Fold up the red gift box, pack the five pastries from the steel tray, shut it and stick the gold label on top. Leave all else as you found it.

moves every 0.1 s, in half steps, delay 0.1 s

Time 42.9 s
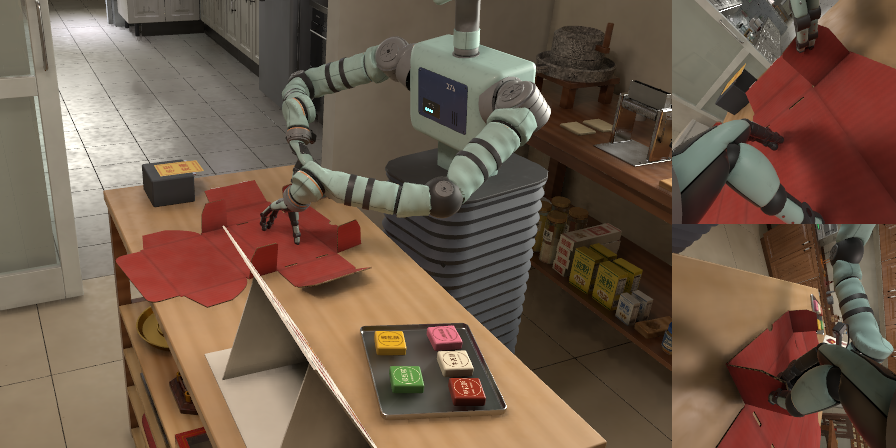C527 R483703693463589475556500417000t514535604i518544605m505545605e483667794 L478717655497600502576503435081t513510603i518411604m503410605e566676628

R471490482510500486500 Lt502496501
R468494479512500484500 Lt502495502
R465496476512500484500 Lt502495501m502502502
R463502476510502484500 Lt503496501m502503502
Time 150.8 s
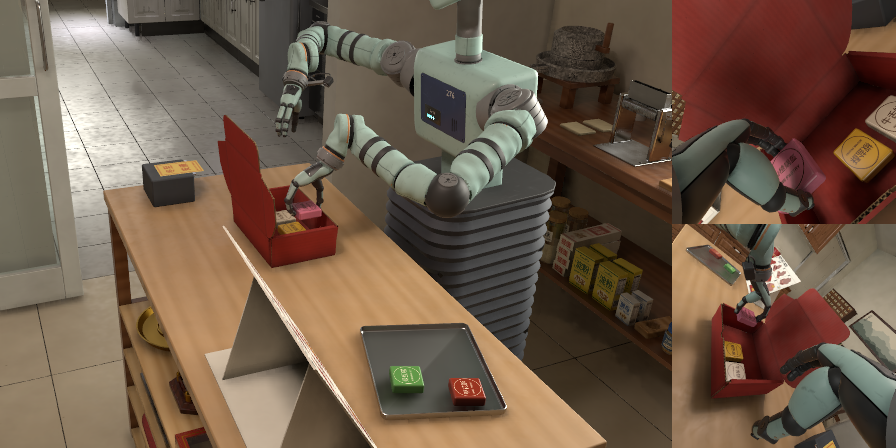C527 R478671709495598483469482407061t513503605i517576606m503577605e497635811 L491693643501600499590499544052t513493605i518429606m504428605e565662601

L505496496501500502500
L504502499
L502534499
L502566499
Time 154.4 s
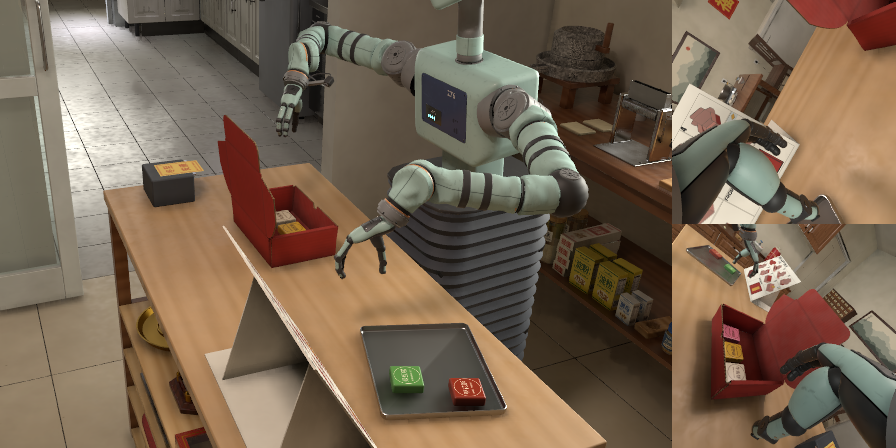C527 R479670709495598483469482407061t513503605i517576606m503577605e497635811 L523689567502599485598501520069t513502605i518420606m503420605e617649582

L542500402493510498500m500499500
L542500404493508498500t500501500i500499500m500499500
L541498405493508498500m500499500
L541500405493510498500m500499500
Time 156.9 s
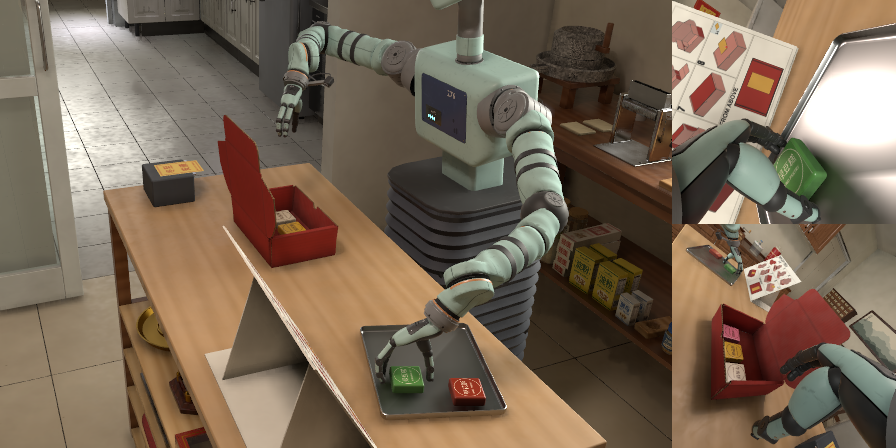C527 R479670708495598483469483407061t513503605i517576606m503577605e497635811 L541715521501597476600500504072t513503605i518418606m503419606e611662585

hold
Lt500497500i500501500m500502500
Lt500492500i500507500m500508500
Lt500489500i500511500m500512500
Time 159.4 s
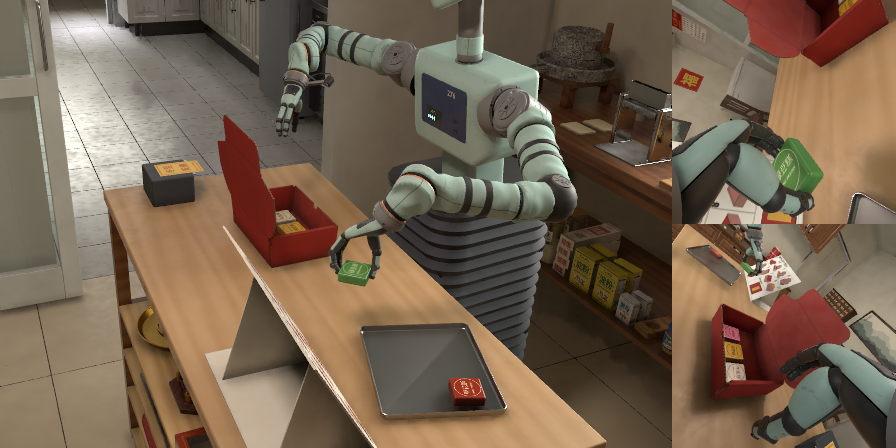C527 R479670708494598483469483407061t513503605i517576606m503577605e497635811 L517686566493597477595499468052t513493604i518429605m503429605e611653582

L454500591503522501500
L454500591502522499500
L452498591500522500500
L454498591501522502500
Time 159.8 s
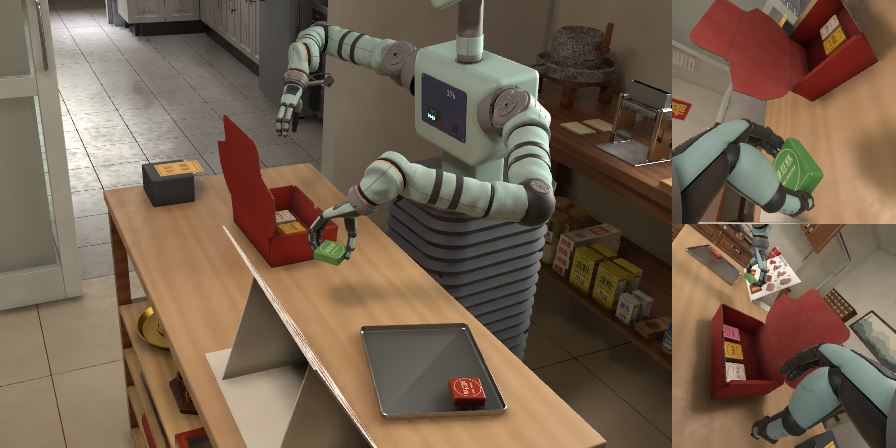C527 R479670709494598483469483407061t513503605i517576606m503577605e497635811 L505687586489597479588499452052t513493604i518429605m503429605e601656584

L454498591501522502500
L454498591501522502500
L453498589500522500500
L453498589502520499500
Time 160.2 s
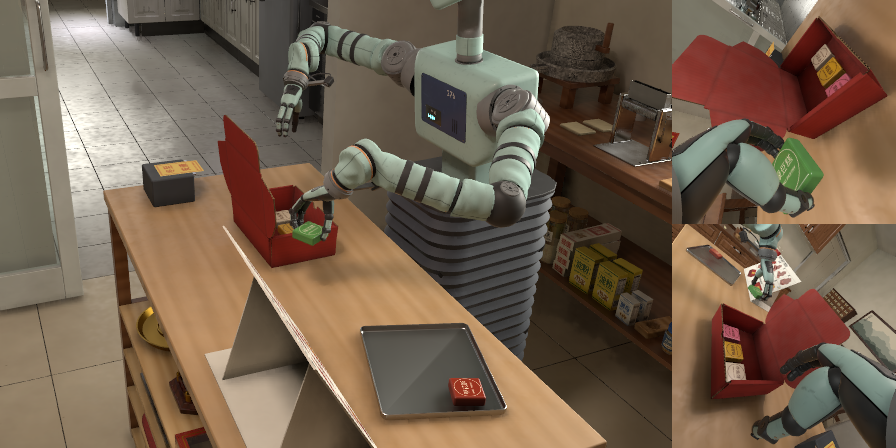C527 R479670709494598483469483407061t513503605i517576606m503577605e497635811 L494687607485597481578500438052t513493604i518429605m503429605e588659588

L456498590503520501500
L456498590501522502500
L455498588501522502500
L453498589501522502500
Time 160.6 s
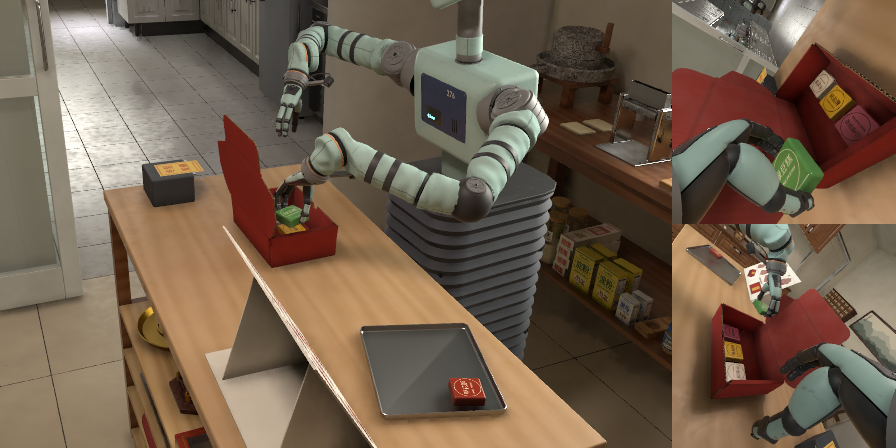C527 R479670709494598483469483407061t513503605i517576606m503577605e497635811 L483688627483597484567500426052t513493604i518429605m503429605e573660595

L453498589500522500500
L456498590500520500500
L457502588501520502500
L460516578501518502500
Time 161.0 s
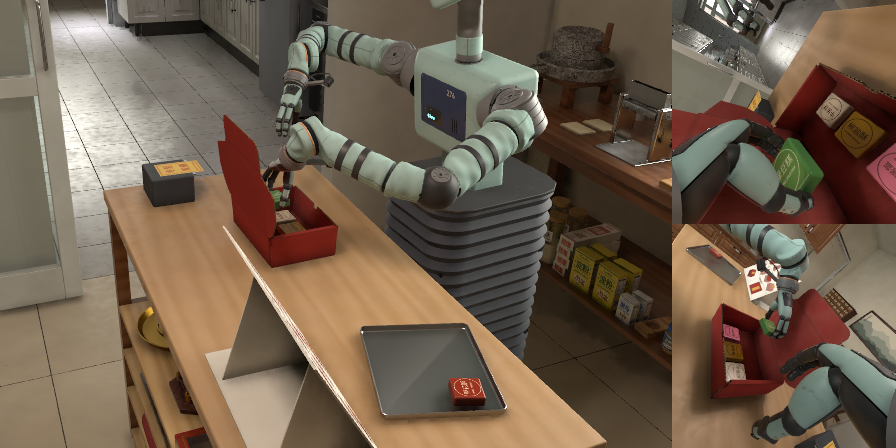C527 R479670709495598483469483407061t513503605i517576606m503577605e497635811 L472688647481597487554499416052t513493604i518429605m503429605e558660607

L468528563501516502500
L484518535
L499504509
L504498499501500502500
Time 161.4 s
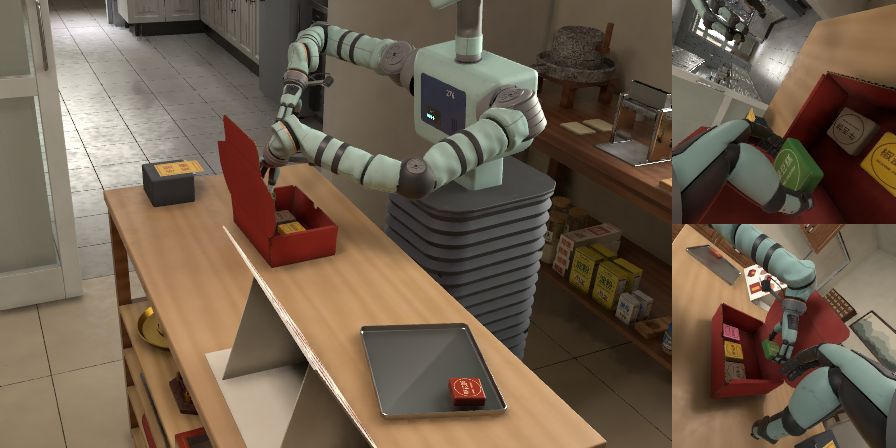C527 R478671709495598483469482407061t513503605i517576606m503577605e497635811 L465693661479597489544500410052t513493604i518429605m503429605e550661618

hold
L504502499
L502532499
L499564498
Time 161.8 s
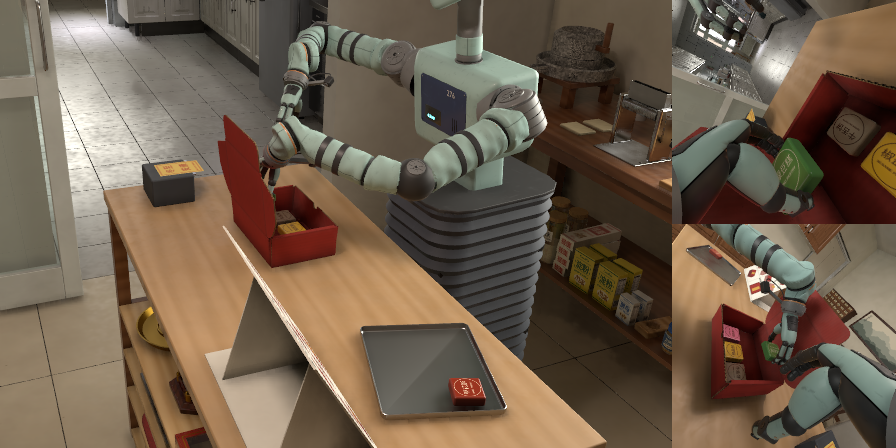C527 R479670709495598483469482407061t513503605i517576606m503577605e497635811 L465693661479597490544500410052t513493604i518429605m503429605e550661618

L501576497
L502570499
L502552499
L504534501t500492500i500504500m500503500
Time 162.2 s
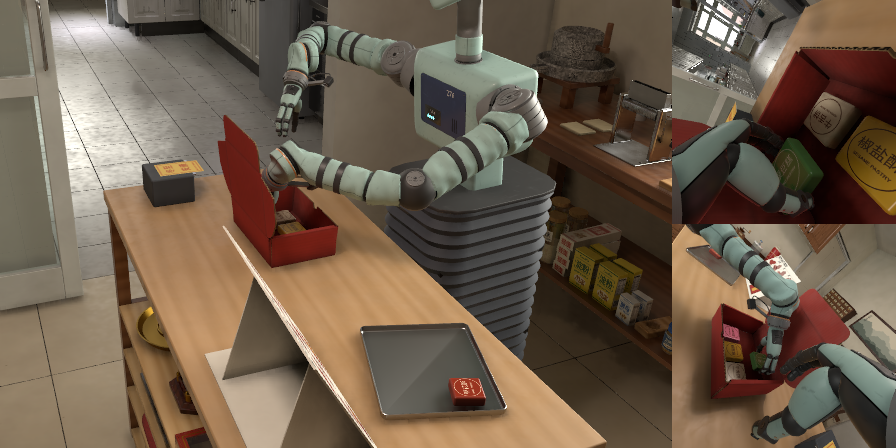C527 R479671709495598483469482407061t513503605i517576606m503577605e497635811 L464709661479597490544500410052t513493604i518429605m503429605e551669622

L504514501t500497500i500501500m500501500
Lt500501500i500499500m500499500
Lt500501500i500499500m500499500
Lt500502500i500498500m500498500
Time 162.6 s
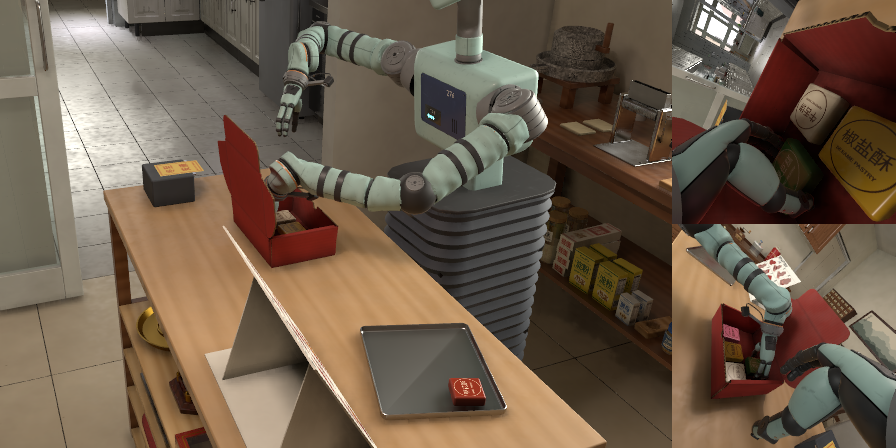C527 R479670709495598483469482407061t513503605i517576606m503577605e497635811 L465714661478597490544500410053t513494604i518428605m503428605e552671623

Lt500502500i500498500m500497500
Lt500504500i500496500m500496500
Lt500502500
hold
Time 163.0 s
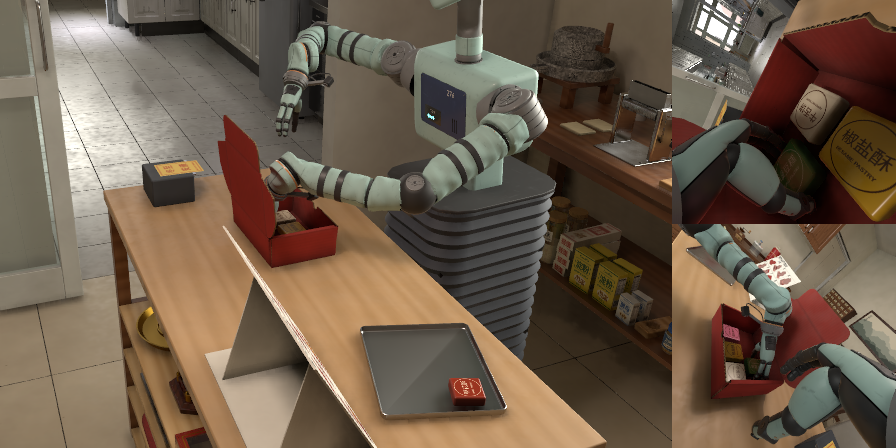C527 R479670709495598483469482407061t513503605i517576606m503577605e497635811 L465714661478597489544500410059t513497605i518426605m503425605e552671623

hold
L504492499
L504466499
L502436499
L502412499
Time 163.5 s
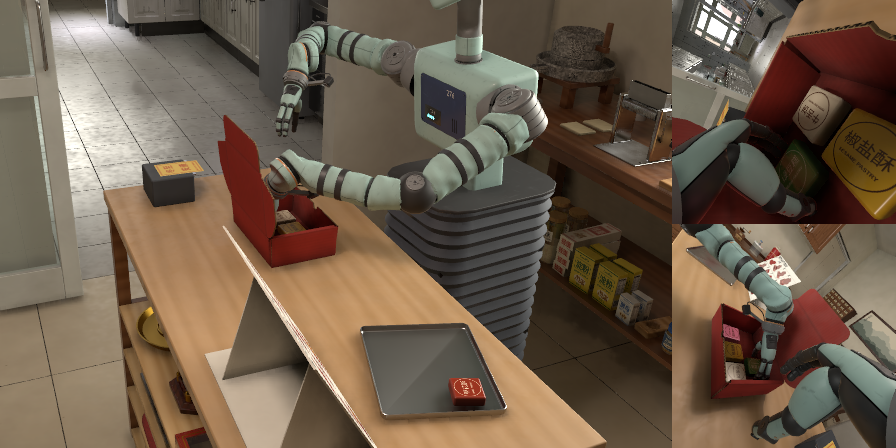C527 R479671709495598483469482407061t513503605i517576606m503577605e497635811 L465711661478597490544500410062t513498605i518424605m503424605e552670622

L507400496500498500500
L522414470500492500500
L541438445500488500500t500501500i500499500m500499500
L556468425502484499500
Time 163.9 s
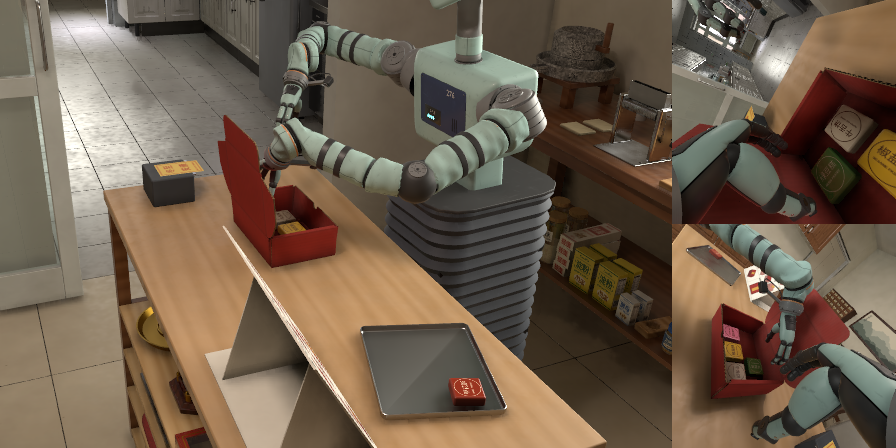C527 R479671709495598483469482407061t513503605i517576606m503577605e497635811 L466692658478597488547500412062t513498605i518424605m503424605e552661616

L563490414502480499500
L563498410500480500500
L564500412499480498500t500501500i500499500m500499500
L564500412501480497500
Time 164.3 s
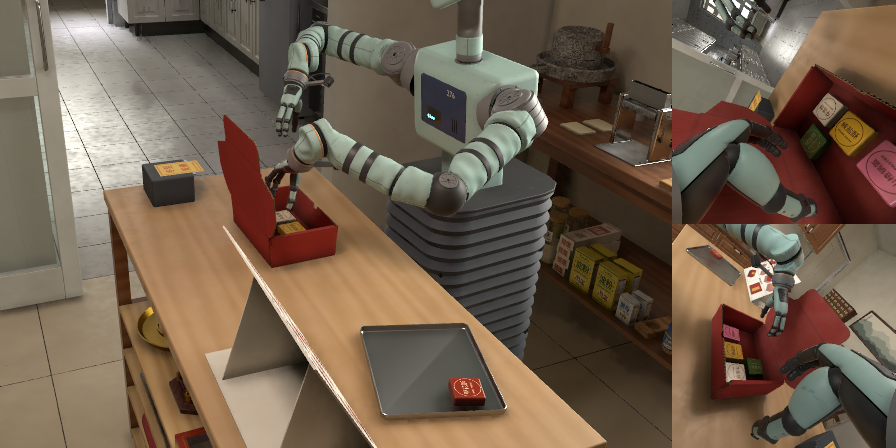C527 R479670709495598483469482407061t513503605i517576606m503577605e497635811 L479688640479597486558500419063t512499605i518423605m503423605e566661601

L564500412501480497500
L564500412499480498500
L563500410500480500500i500499500m500499500
L563500410500480500500
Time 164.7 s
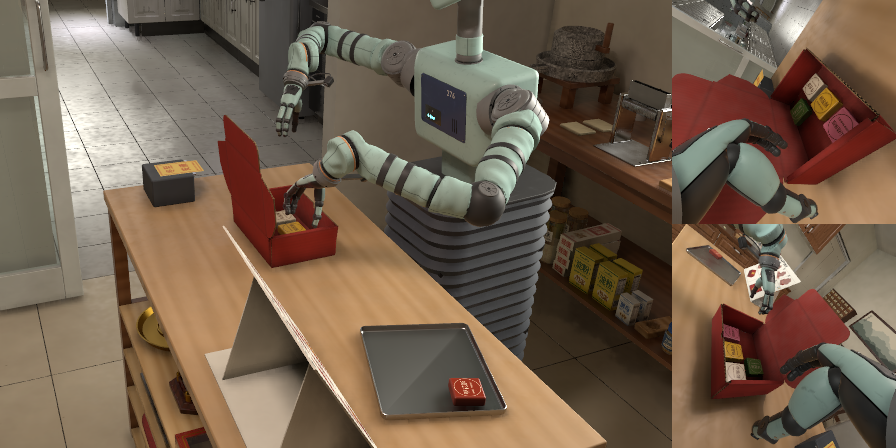C527 R479670709495598483469482407061t513503605i517576606m503577605e497635811 L493688621482597483570500429065t512500604i518422605m503422605e583661590

L562500413499480498500t500501500
L562500413499480498500
L562500413499480498500i500499500m500499500
L563498414500480500500
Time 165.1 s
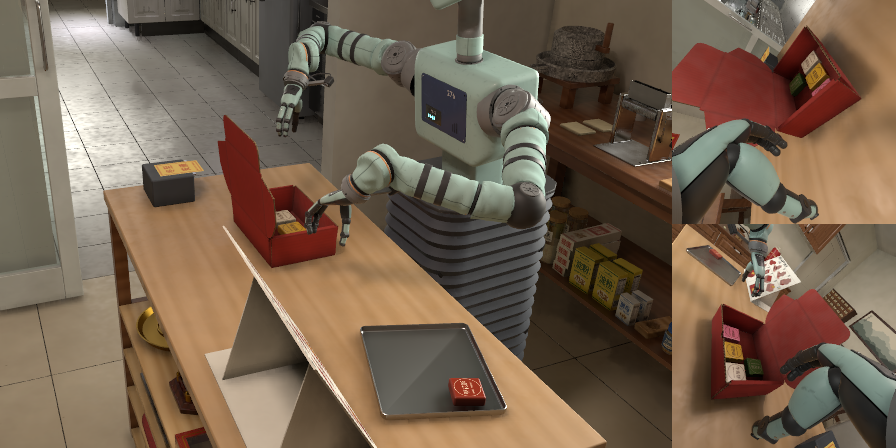C527 R479670709495598483469482407061t513503605i517576606m503577605e497635811 L506689601485597480580500441066t512500604i518421605m503421605e601657584

L563498414500480500500t500501500e566486495
L563500414499480498500
L562500413499480498500m500499500
L560498413500480500500
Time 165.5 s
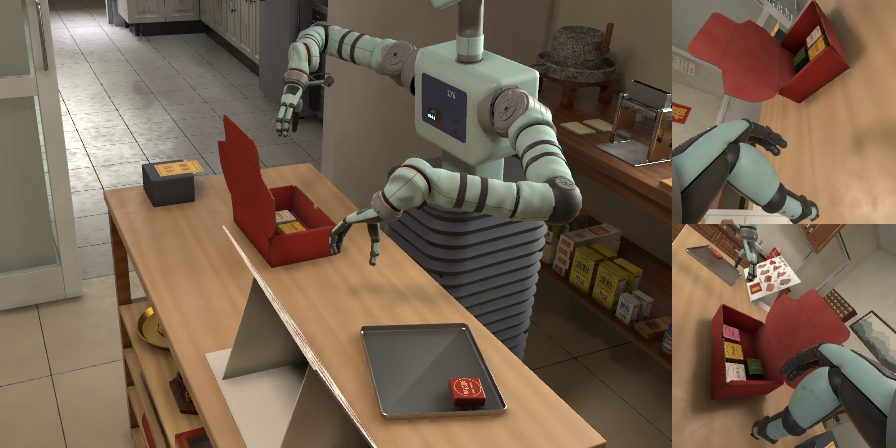C527 R479670709495598483469482407061t513503605i517576606m503577605e497635811 L520689581489597479589500454068t512501604i518420605m503421605e617653583

L561498415500480500500i500499500
L563498414499480498500
L563498414497480499500t500501500m500499500
L561498415498480501500
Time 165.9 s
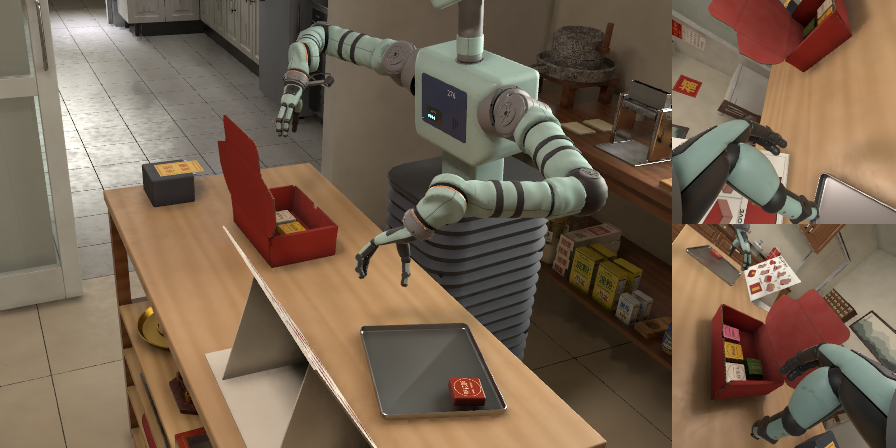C527 R479670708495598483469482407061t513503605i517576606m503577605e497635811 L534689562492597478595500468069t512502604i518420605m503420605e628648583

L561498415499478498500i500499500
L561498415499478498500
L561496415498480501500m500499500
L563498414498480501500
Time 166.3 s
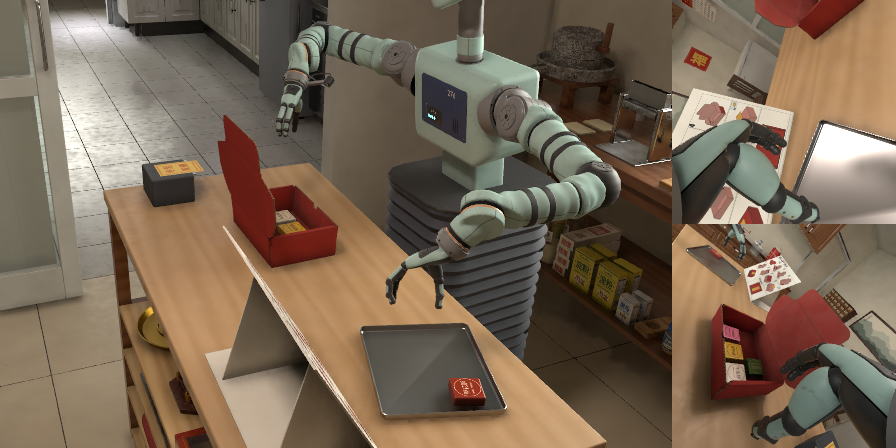C527 R479670708495598483469482407061t513503605i517576606m503577605e497635811 L547689542496597477599500483071t512503604i518419605m503419605e633646584

L563500414499480498500t500501500i500499500
L559508418499480498500
L553522424497482499500
L538554448497486499500
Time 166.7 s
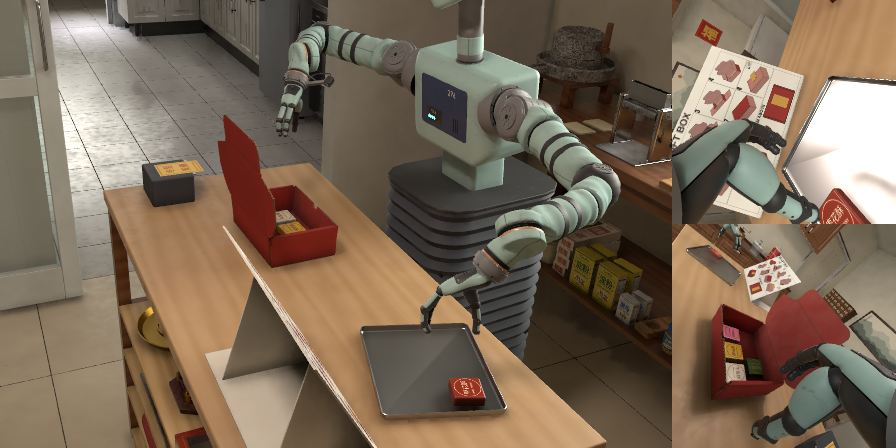C527 R479670708494598483469482407061t513503605i517576606m503577605e497635811 L561691522499597477600501498073t512503604i518418605m503418605e632647584

L520576472497492499500
L510554491
hold
hold
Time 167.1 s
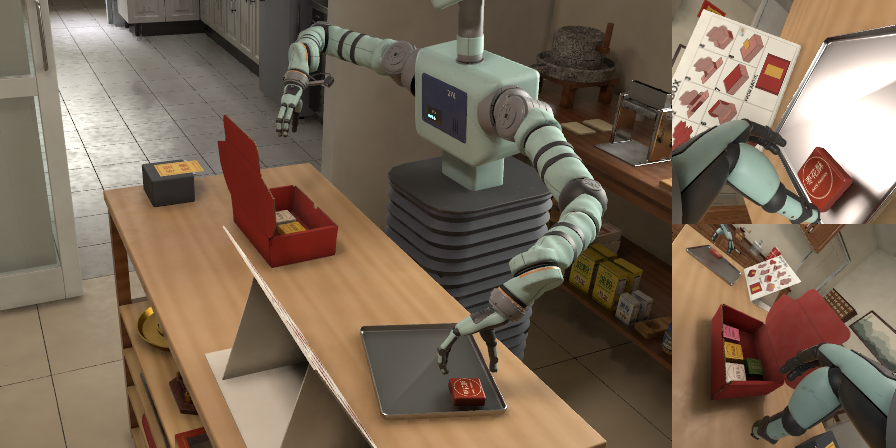C527 R479670708494598483469483407061t513503605i517576606m503577605e497635811 L567703514501597476600500505073t512504604i518418605m503418605e628655585

L499496504
L499502503
L502526499
L504548499500502500500
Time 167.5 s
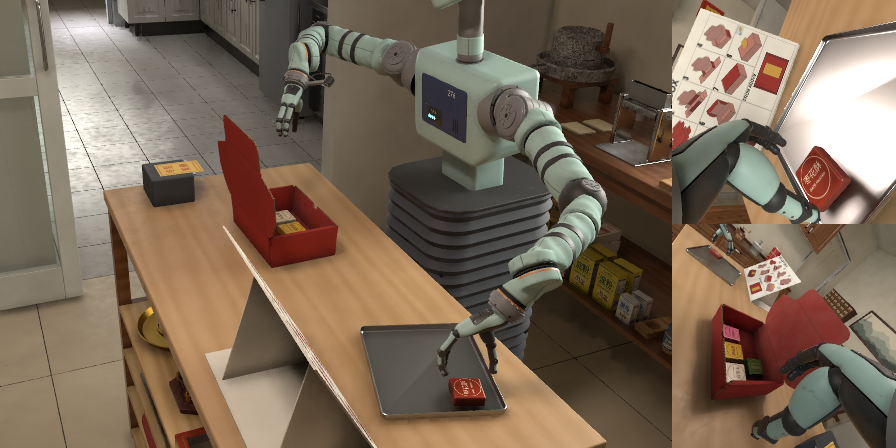C527 R479670709494598483469482407061t513503605i517576606m503577605e497635811 L567704514501597476600500505073t512504604i518418605m503418605e628655585

L503544501
L501530504500502500500
L501514504
hold
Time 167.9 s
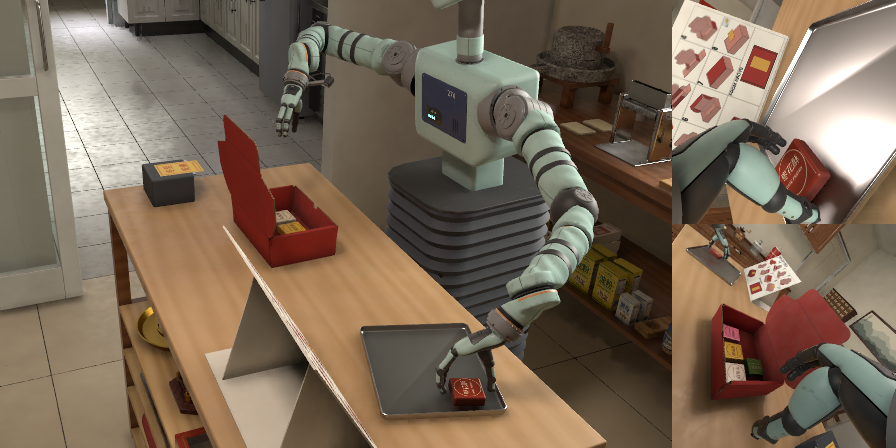C527 R479670708494598483469483407061t513503605i517576606m503577605e497635811 L567714514501597476600500503073t512504604i518418605m503418605e625661585

hold
Lt500497500i500503500m500502500
Lt500491500i500509500m500508500
Lt500488500i500512500m500512500
Lt500488500i500512500m500512500
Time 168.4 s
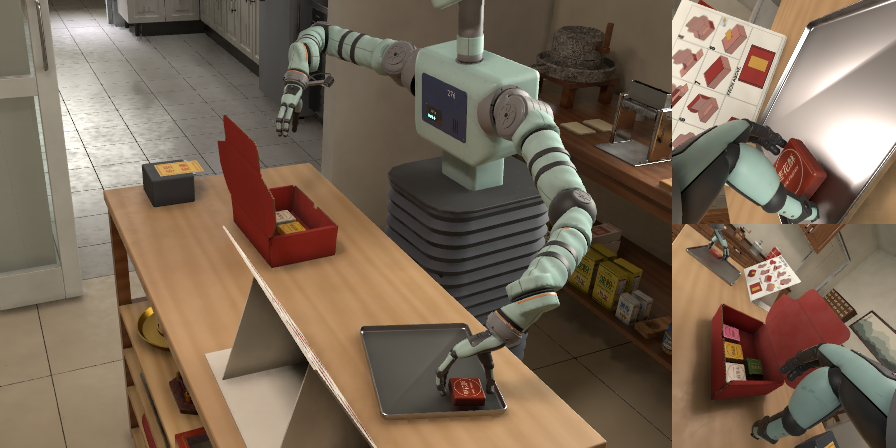C527 R479670708494598483469483407061t513503605i517576606m503577605e497635811 L567714514501597476600500503066t512500605i518421605m503421605e624661586

Lt500498500i500501500m500501500
Lt501494500i500502500m500499499
Lt501490500i499505500m500501499
Lt501489500i499507500
L501488502t500489500i500509500m500505500
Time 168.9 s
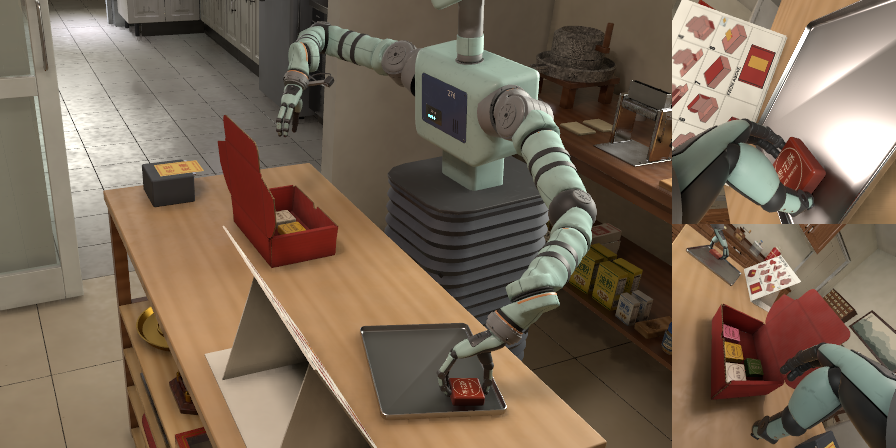C527 R479670708494598483469483407061t513503605i517576606m503577605e497635811 L567714514501597476600500503052t513493605i518428605m503427605e624661585

L501452502
L499412504
L492398515500502500500t500489499
L486402528500506500500
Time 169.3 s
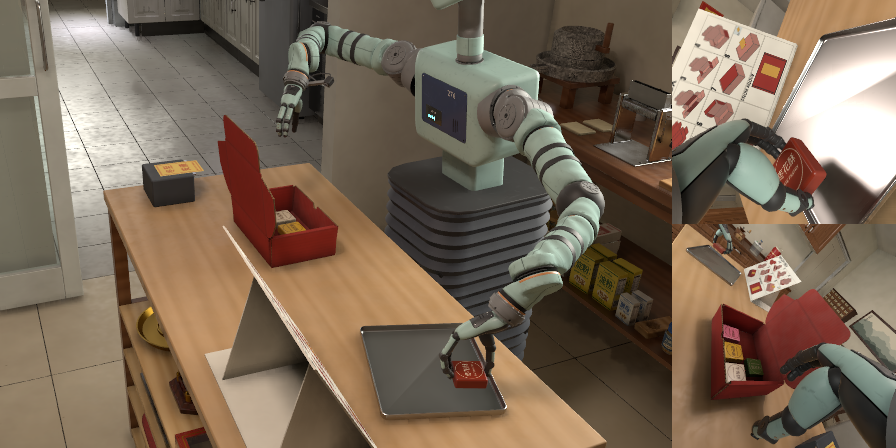C527 R479670708494598483469483407061t513503605i517576606m503577605e497635811 L566702514501597476600500503052t512493605i518429606m503429605e627656585

L471418545500512500500e521452500
L457436562500516500500
L449460576501520502500
L442480582501522502500
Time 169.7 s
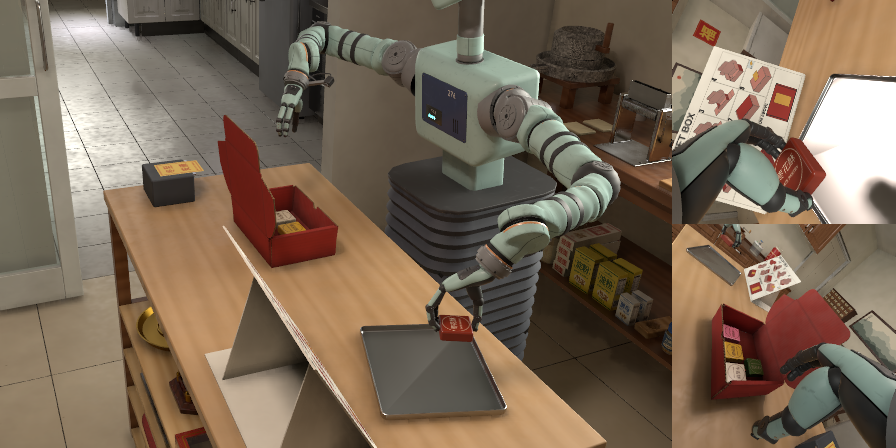C527 R479670708494598483469483407061t513503605i517576606m503577605e497635811 L559686525499597475600499493052t512493605i518429606m503429605e632645584

L441494584503522501500
L441498584503522501500
L442500586503522501500
L442500586500522500500
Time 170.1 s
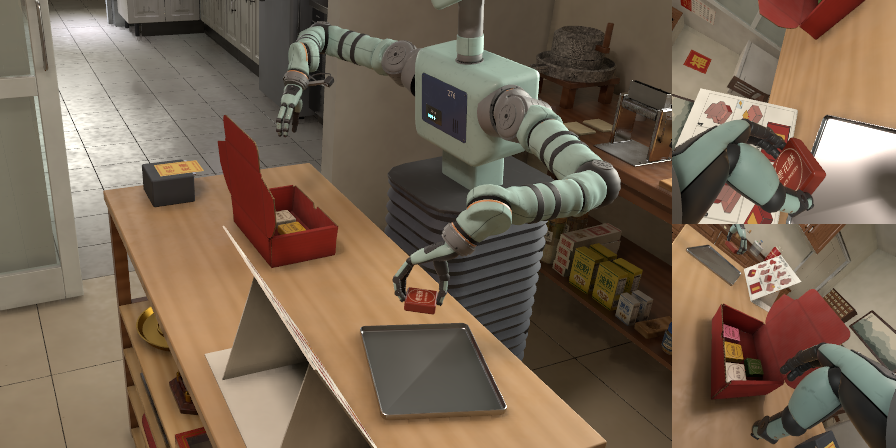C527 R479670708494598483469483407061t513503605i517576606m503577605e497635811 L545685543495597476597500477052t512493605i518429606m503429605e632645584

L441498584500522500500
L439498585503522501500
L441498584501522502500
L441500584501522502500
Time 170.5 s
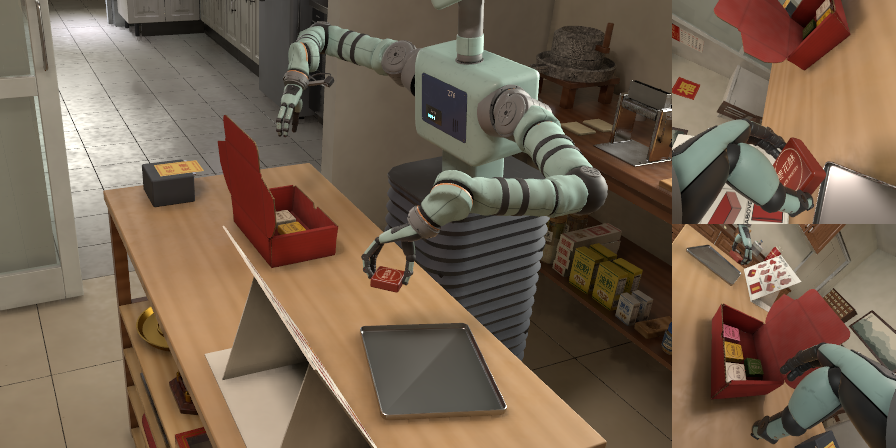C527 R479670708494598483469483407061t513503605i517576606m503577605e497635811 L532686562491597477592499462052t512493605i518429606m503429605e626648583

L441498584503522501500
L441498584501522502500
L443498584500522500500
L443498584500522500500
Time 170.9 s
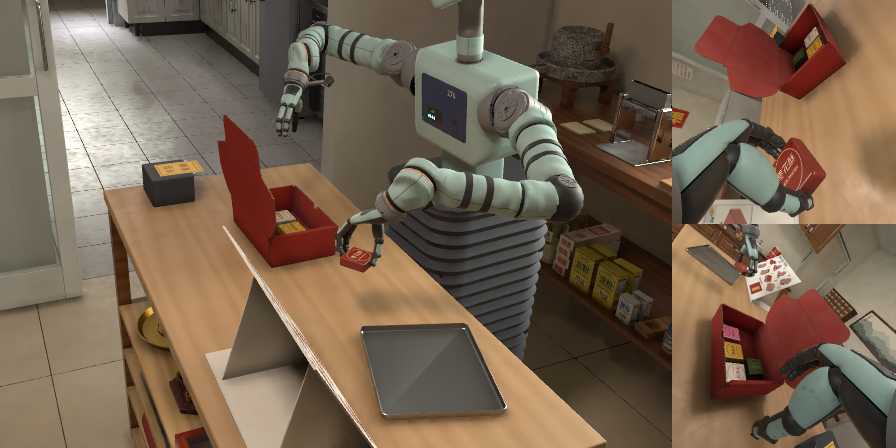C527 R479670708494598484469483407061t513503605i517576606m503577605e497635811 L518686580487597479585500447052t512493605i518429606m503429605e616653583

L443498584501522502500
L442498582501522502500
L442498582501520502500
L442498582500520500500
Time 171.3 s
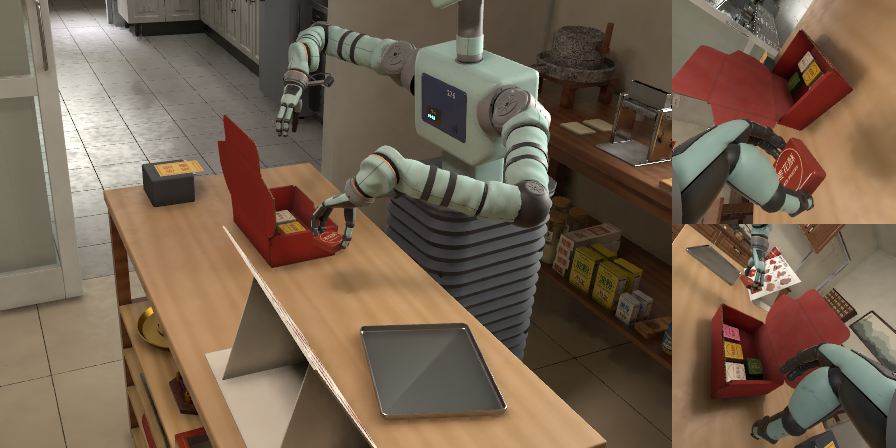C527 R479670709494598483469483407061t513503605i517576606m503577605e497635811 L505687599484597482574500433052t512493605i518429606m503429605e601657584

L443498584502522499500
L443498584501522502500
L443498584501522502500
L444498581501520502500
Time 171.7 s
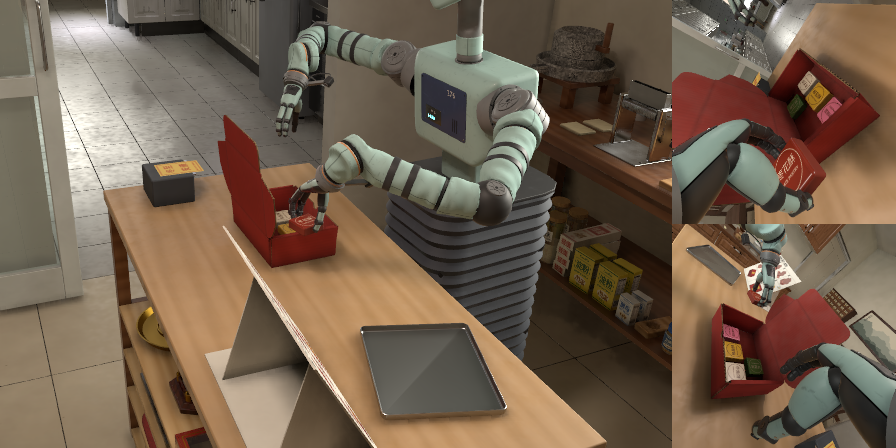C527 R479670709494598483469483407061t513503605i517576606m503577605e497635811 L491687617482597485562499422052t512493605i518429606m503429605e584659589

L444498581501520502500
L444500581501520502500
L450516571501518502500
L460528557501516502500
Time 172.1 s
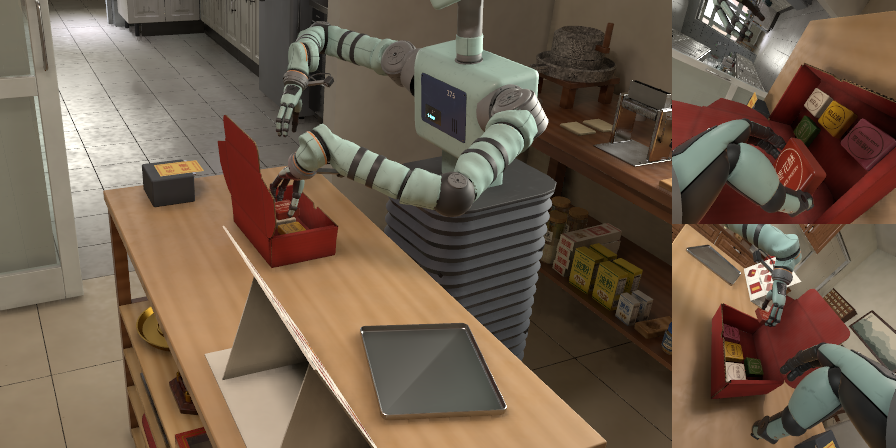C527 R479670709494598483469483407061t513503605i517576606m503577605e497635811 L478688636480597488549500413052t512493605i518429606m503429605e567660599

L479518532
L497504509
hold
hold
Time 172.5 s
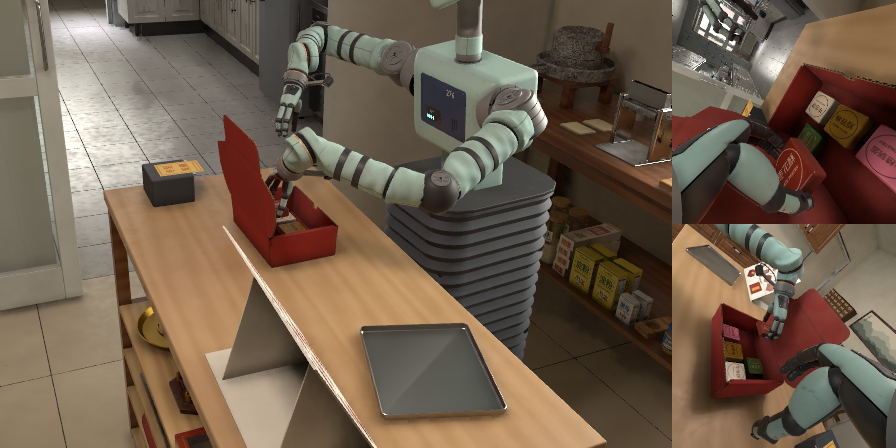C527 R479670709495598483469482407061t513503605i517576606m503577605e497635811 L474692642479597489545500411052t512493605i518429606m503429605e560662606

hold
L502498499
L501498497
L503498497
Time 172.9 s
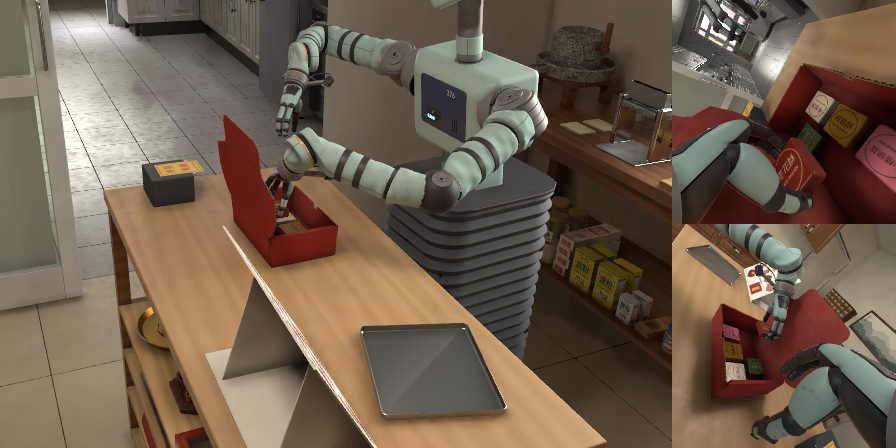C527 R479670709495598483469482407061t513503605i517576606m503577605e497635811 L474692642478597489545500411052t512493605i518429606m503429605e560662606

Lt502488499i499507499
hold
hold
L504498499
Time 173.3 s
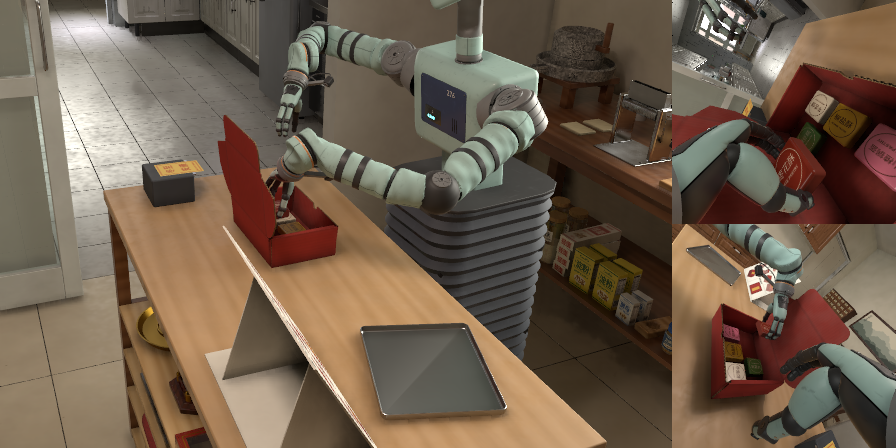C527 R479670709495598483469482407061t513503605i517576606m503577605e497635811 L474693641478597489545500411051t513493605i518429605m503429605e561662605

L504516499
L504550499t500489500m501503500
L503572501
L504576501
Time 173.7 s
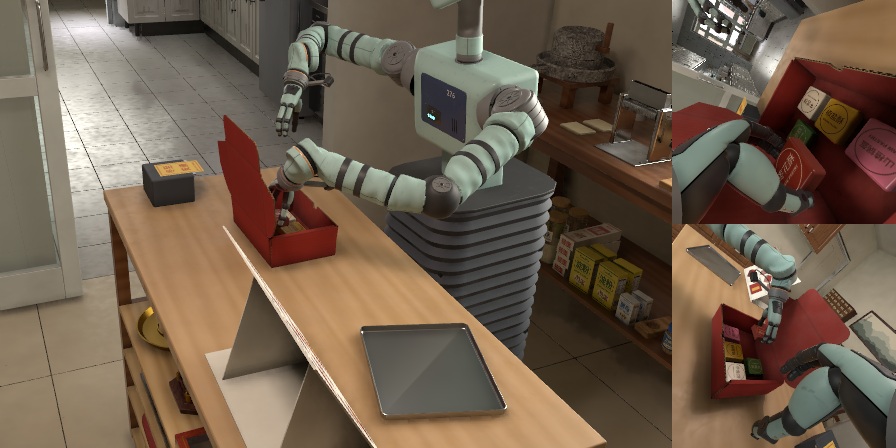C527 R479670709495598483469482407061t513503605i517576606m503577605e497635811 L474701641479597490545500411052t513493605i518429605m503428605e561665606

L504562501
L504542499
L502524499t500494500i500504500m500502500
L502508499t500500499i500501500m500501500
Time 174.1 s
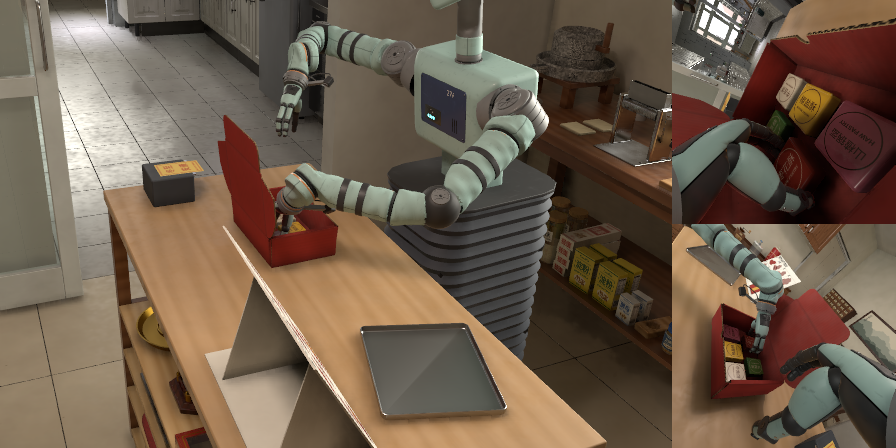C527 R479670709495598483469482407061t513503605i517576606m503577605e497635811 L474713641478597490545500411052t513493605i518429605m504428606e563672609

Lt500501500i500499500m500499500
Lt500501500i500498500m500498500
Lt500501500i500497500m500497500
Lt500502500i500497500m500497500
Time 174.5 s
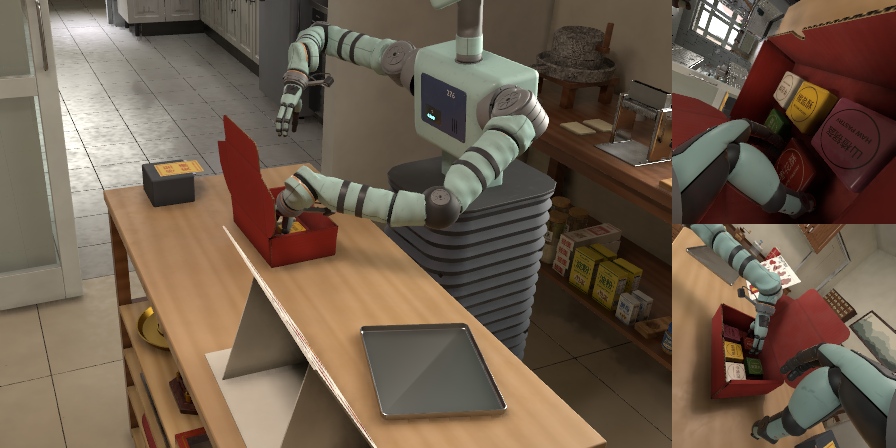C527 R479670709495598483469482407061t513503605i517576606m503577605e497635811 L474714641478597489545500411056t513495605i518427605m504427606e563673610

Lt500503500m500497500
Lt500502500i500498500
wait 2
R499486485499506503500 L504480501
R494466462496520506500t500504500i500498500m500498500 L504452501
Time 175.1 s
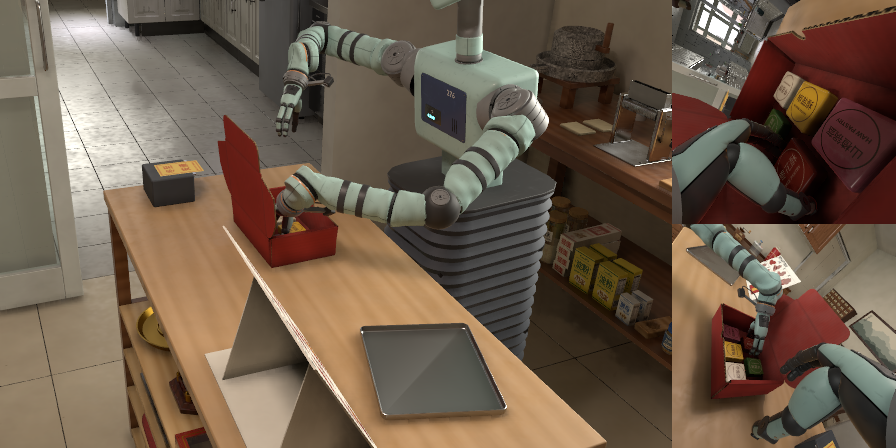C527 R478670708494598483468482407061t513503605i517576606m503577605e497635811 L474714641478597489545500411061t513497605i518424605m504424606e563673610

R490452444492528507500t500500499i500499500 L506426500
R488448439490530508500t500501500m500499500 L514406504
R488448439490530509500t500505500i500496500m500497500 L519406500506496498500
R491448440489532510500t500503500m500496500 L519418494516488497500
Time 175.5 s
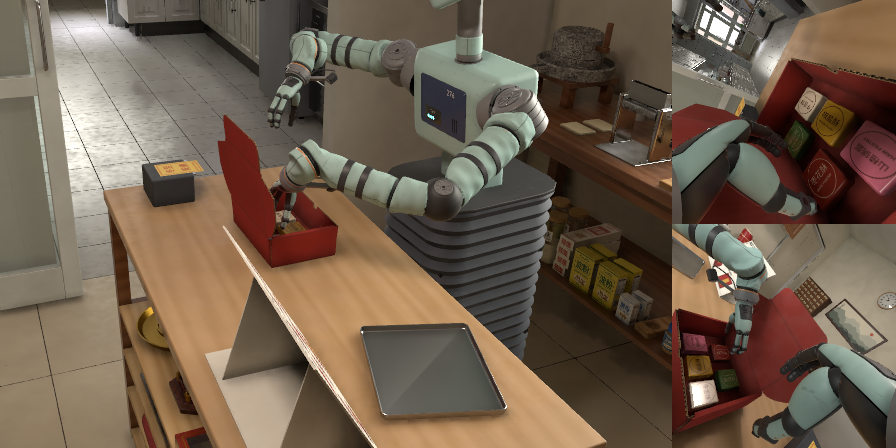C527 R475660696486597480451475417059t513504605i517575606m503575605e489637800 L476697642478597490545501411061t513497605i518424605m504424606e563666606

R489446440489532510500t500504500m500495500 L518436486524482496500t500499500i500501500m500501500
R488446439490530509500t500501500i501500500m500499500 L517458480528478497500
R490448438490530509500t500506500i500497500m500498500 L516472478528476497500t500498500i500502500
R488450439490530509500t500502500i500496500m500497500 L514480479528478497500t500493500i500505500m500502499
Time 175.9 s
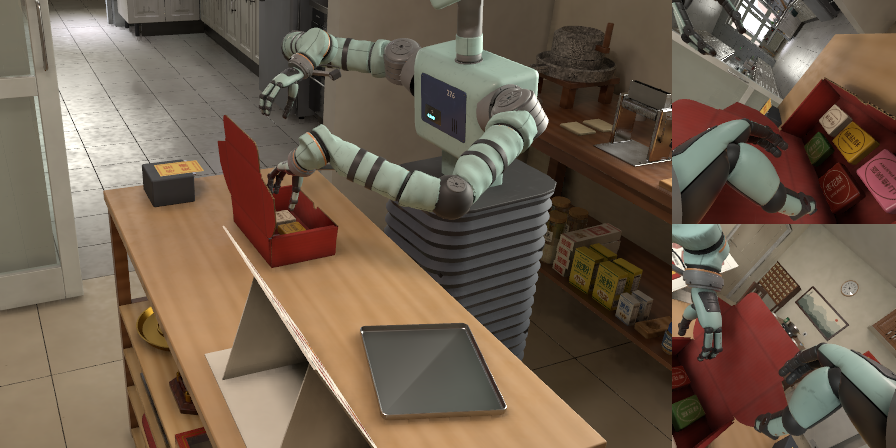C527 R471649683474594477435465433051t513508605i518572606m503571605e481635781 L479685639481598504558515420060t513497605i518424605m504424606e567662600

R488450439490530509500t500503500i500498500m500498500 L514484479528478497500t500499500i500502500m500500499
R487450439490532509500i500499500m500498500 L514486479527478498500i500500501m500501500
R481458435492528509500t500501500i500499500 L514488479527478498500t500502500i500499500m500501500
R470474426494522508500t500505500i500496500m500498500 L512488479528476497500
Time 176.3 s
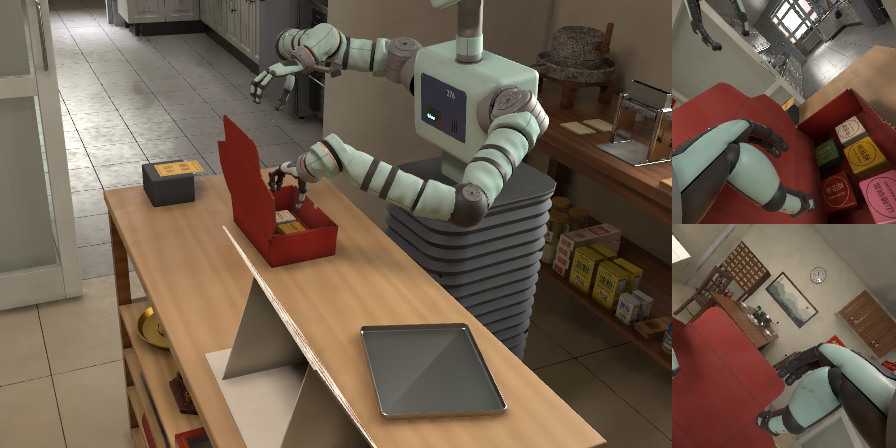C527 R467639669463590478424457452045t513512605i518569606m503569605e478629761 L482682635481596522571529436056t513495605i518426606m504425605e574665596

R458494423496516506500t499500500i500499500m500499500 L512490479528476497500t500498500
R451514428497508503500t500506499i500496499m500497499 L512490479528478497500t500493500i500503500m500502500
R460518448t500499500i500499500m500498500 L512490479528478495500t500499500i500502500m500501500
R481510479t500499500 L511490482526478496500t500496500i500505500m500503500
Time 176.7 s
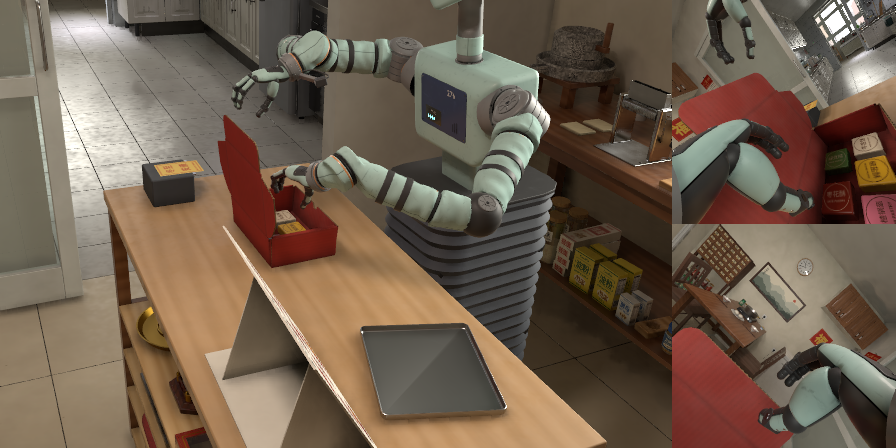C527 R458639652459589480420454461038t513515604i518565605m503566605e480629743 L484680630478590539582538458051t513491605i518428605m504427605e581668594

L513488483527476498500t500502500i500501500m500501500
L513488483527476498500i500499500
L513490483527478498500t500501500i500499500m500501500
L513492481528478497500
